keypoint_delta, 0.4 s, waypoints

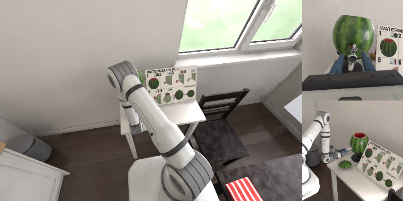R -127 670 570, -17 0 98, 96 -22 17, 46. Base. Head -10 50. Camera 837, 0 77 64, 100 0 0

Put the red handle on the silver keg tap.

R508496459501509500496493500
